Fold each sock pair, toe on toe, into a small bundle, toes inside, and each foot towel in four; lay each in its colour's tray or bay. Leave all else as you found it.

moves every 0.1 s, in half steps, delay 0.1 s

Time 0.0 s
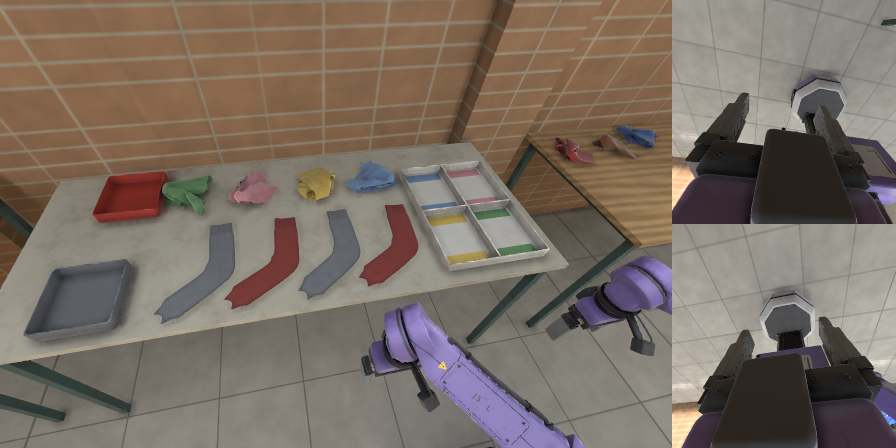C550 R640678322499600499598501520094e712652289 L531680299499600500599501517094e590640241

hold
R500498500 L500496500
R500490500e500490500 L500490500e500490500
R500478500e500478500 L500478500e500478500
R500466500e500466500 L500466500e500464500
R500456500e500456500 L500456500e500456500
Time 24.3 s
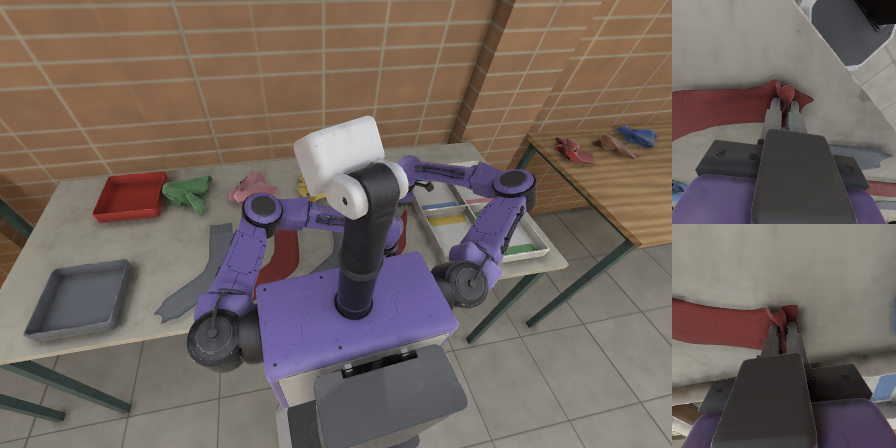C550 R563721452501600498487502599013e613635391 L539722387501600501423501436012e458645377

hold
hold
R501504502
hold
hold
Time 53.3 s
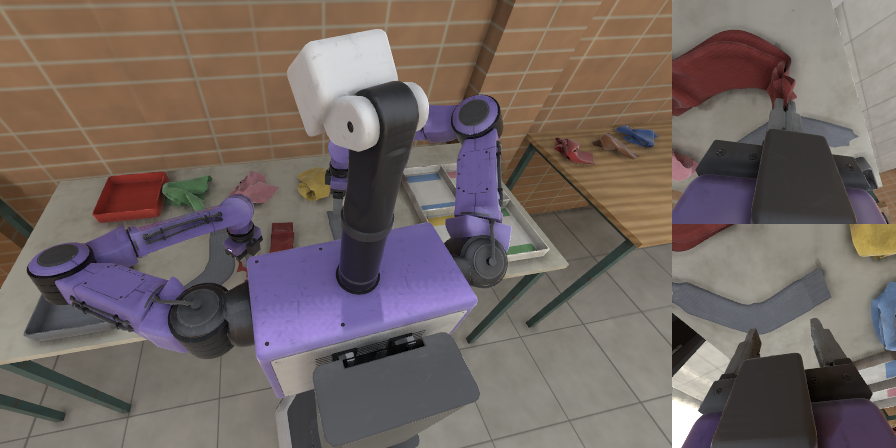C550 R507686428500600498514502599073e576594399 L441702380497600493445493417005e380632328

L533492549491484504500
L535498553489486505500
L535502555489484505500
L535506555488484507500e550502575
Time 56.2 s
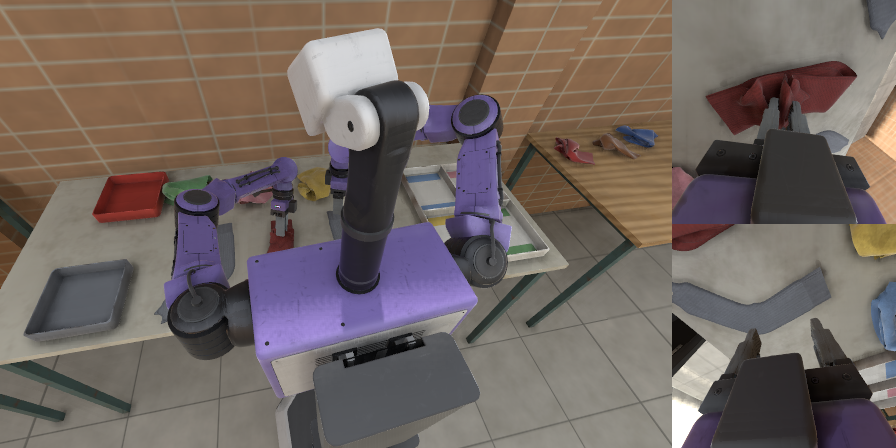C550 R507686428500600498514502599073e576594399 L458716420492591460480459411018e423639373

L502496504501500502507
L501484508
L503472514500500500506
L502460516
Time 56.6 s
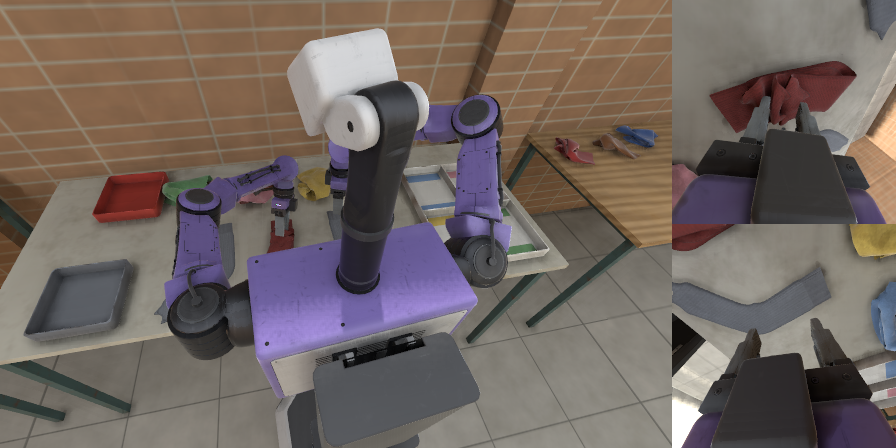C550 R507686428500600498514502599073e576594399 L459714421492591460480459411045e424638373

L502456514502500499503
L499460503510502498500
L497468486518502497503
L495472467524504495500e418472463
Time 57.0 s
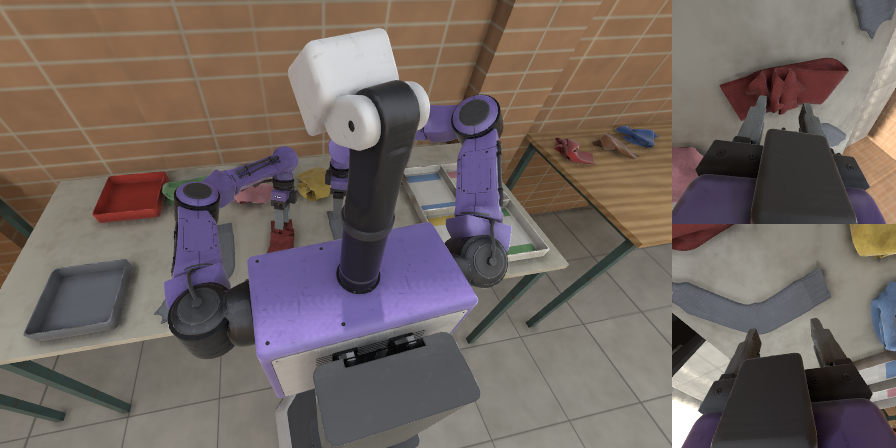C550 R507686428500600498514502599073e576594399 L459707422492593464479464409051e421633372

L495472450527504493503e407478452
L494474438527504493500
L492478428527504493503
L491482426526504494500
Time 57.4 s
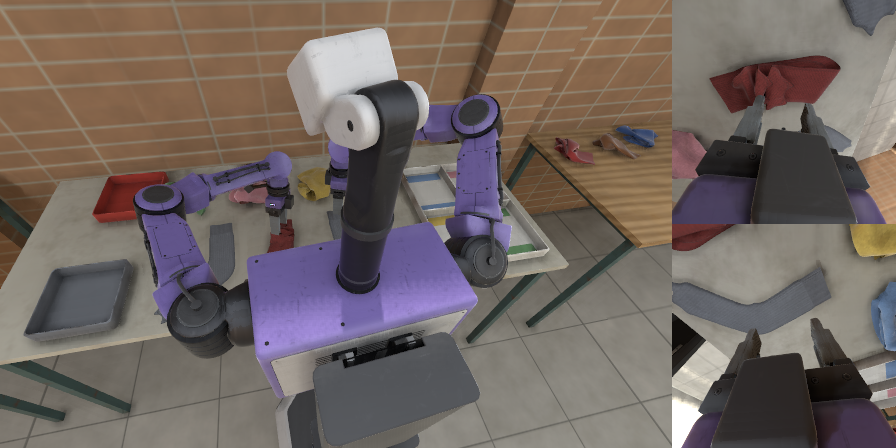C550 R507686428500600498514502599073e576593399 L458703414495598479476478405057e409630366

L491484426526506494503
L491486437526506494500e433502432
L493490447526504494500e444506437
L497494467517502495500
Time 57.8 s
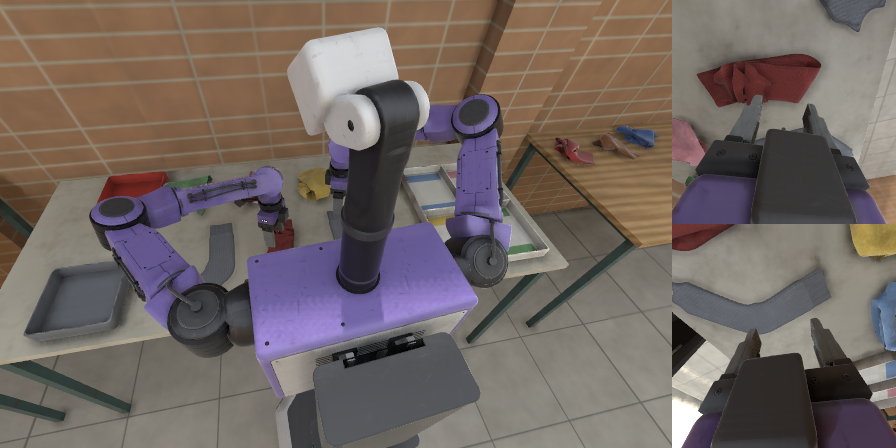C550 R507686428500600498514502599073e576593399 L456700401499600498472498404060e393628351

hold
hold
hold
L500500500
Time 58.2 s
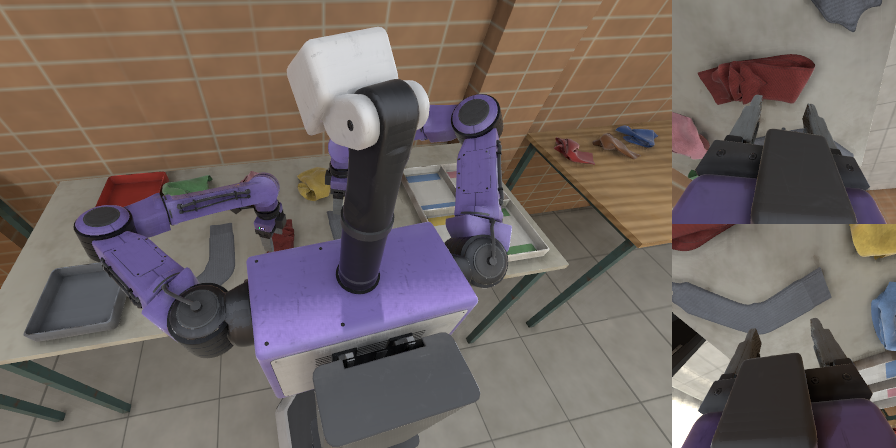C550 R507686428500600498514502599073e576593399 L456699399500600502472502404060e391628348

R496500500500500500495 L497500499500502500504
R477504501500496500500 L486498497500512500500
R454510504500490500496 L472496496500522500503
R432516508500488500500 L461494494500532500500
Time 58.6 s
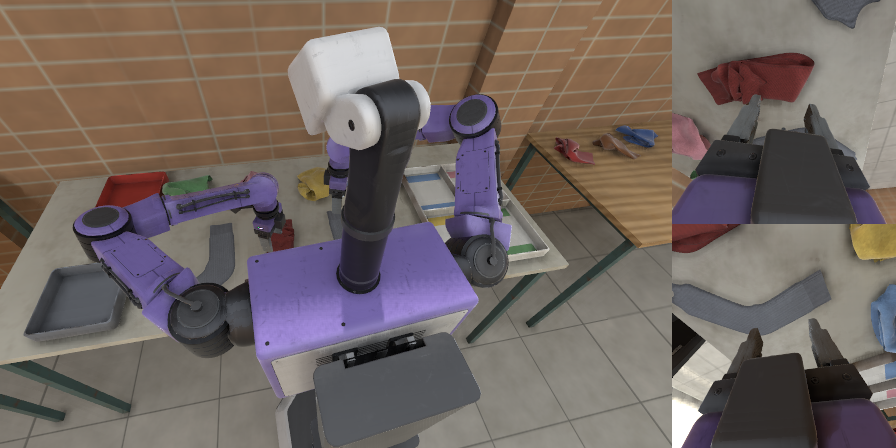C550 R504686429501600498512502599064e573594400 L455699399500600502466502406067e390628347

R418520510502486499496e429532516 L454492493500534500504
R409526511500486500500 L447492492500534500500
R405530511501486502496 L442490491500534500504
R405530511501486502500 L439488493500534500500
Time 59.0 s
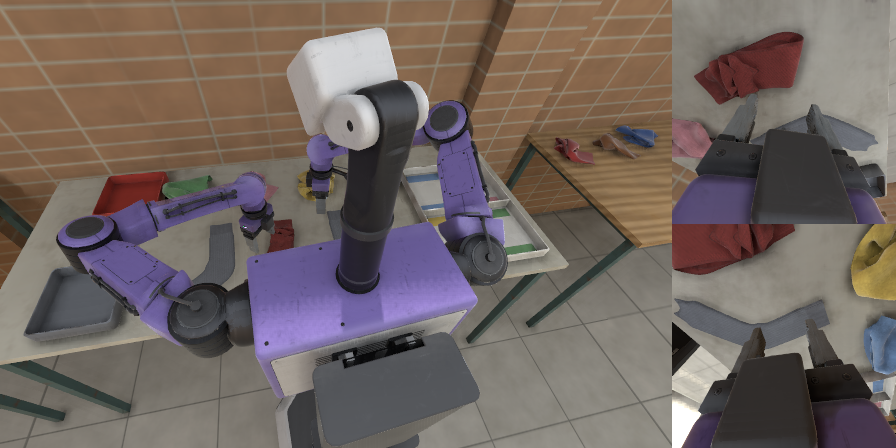C550 R491690430501600498504502600056e563599402 L447698398500600502450502414075e387628342

R408528512501486502496 L439486493498534501504e477508455
R416528511501486502500 L438484491498534501500
R425528511501488502500 L437484489498534501504
R434532508501488502500 L436486487500534500500
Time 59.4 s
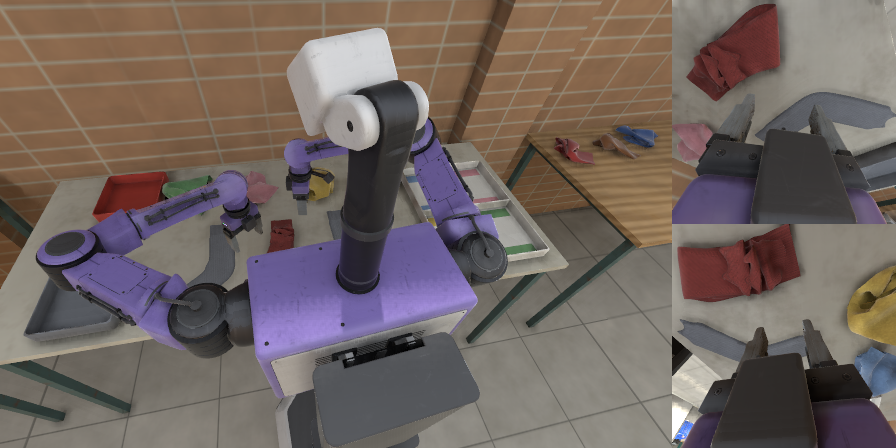C550 R475695432501600498496503600052e548607403 L436695396501600501433501426083e382629334

R442536506498490501497 L436490487500534500503
R446542505498490501507 L439490488500534500500
R450544505496492500500 L442490491501534502504
R452544505496492500500 L448490493501534502500
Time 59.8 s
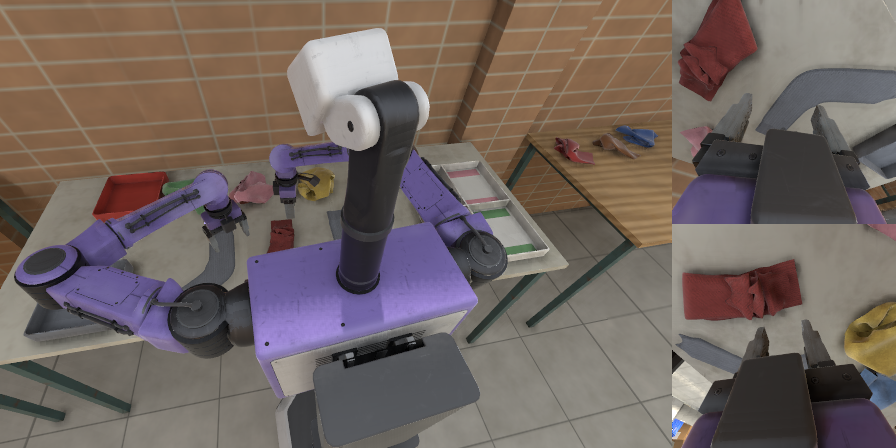C550 R465702433502600496490504599049e537617401 L425693394501600501419502442090e379629325

R458540504496492500497 L452490494500534500504
R464534502496492500507 L459490495500534500500
R471528503496492500500 L466490497500532500500
R481520501 L480494498500522500500
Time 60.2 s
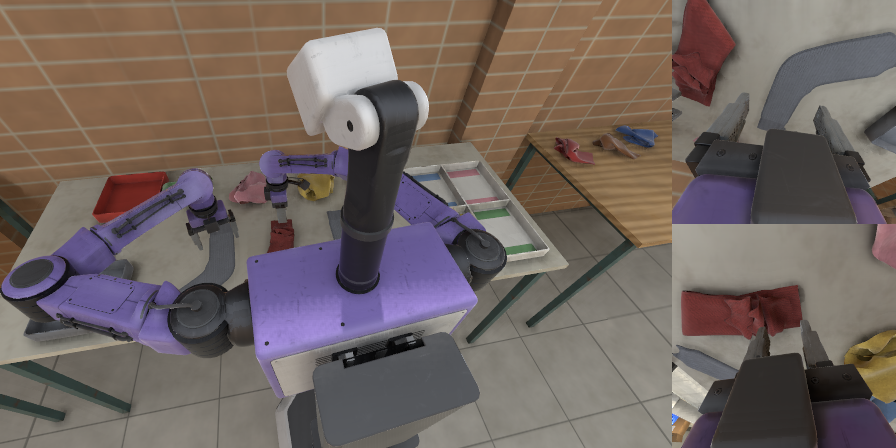C550 R457708434502600492485508599046e527628397 L417691393501600501408502460094e378629319

hold
hold
hold
hold
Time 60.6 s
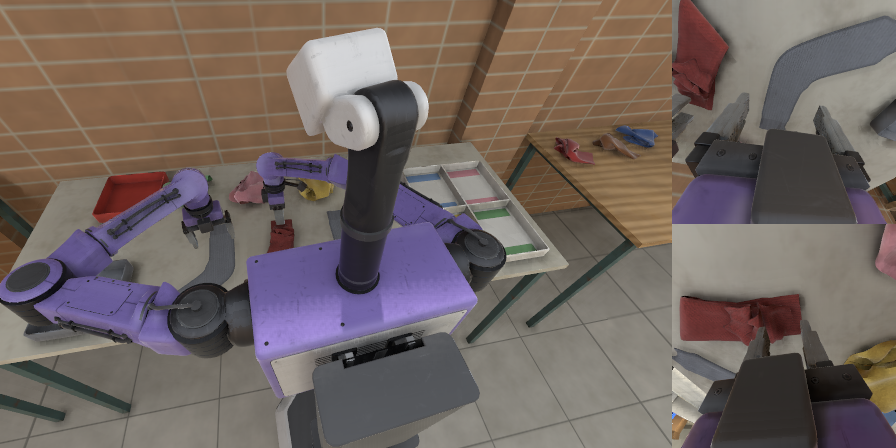C550 R456710434503600492483509598046e523633394 L415691393501600501406502467094e378629317

hold
hold
R500508500501500502503
R499518498
R501530497499500503495
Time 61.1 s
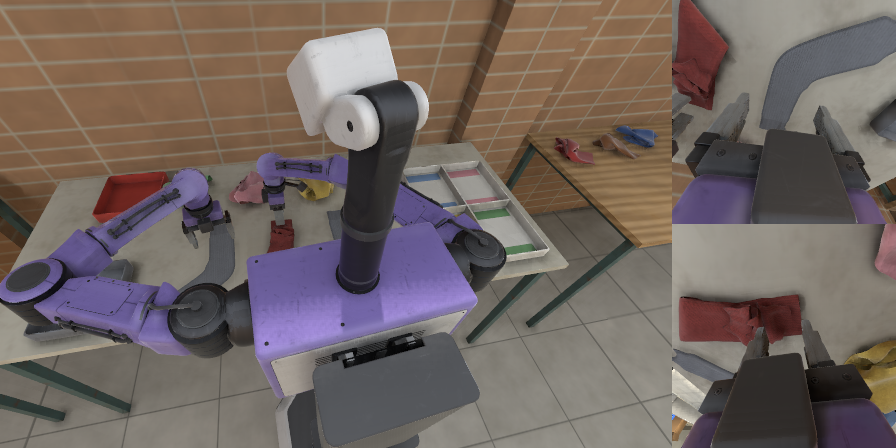C550 R455711434502600492483508598049e523633394 L415691393501600501406502466094e378629317

R500534500499500503493
R501536502
R501534502502500504500
R503530501
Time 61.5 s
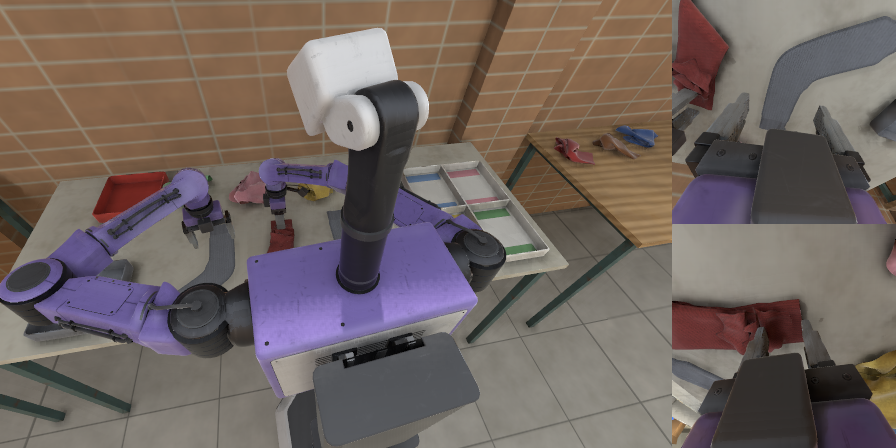C550 R456718434501600491483509598042e523638393 L415691393501600501406502466094e378629317

R503524501501500502500
R502516499
hold
hold
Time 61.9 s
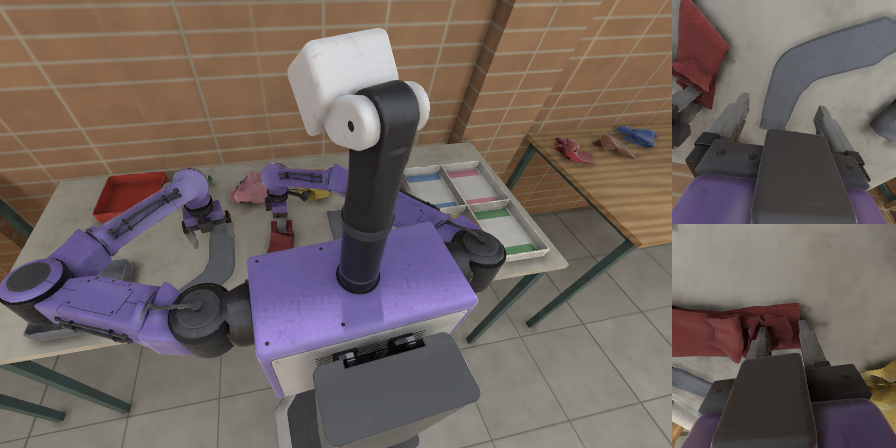C550 R456721434500600492483508598042e523640393 L415691393501600501406502466094e378629317

R500502500500500500493
hold
hold
hold
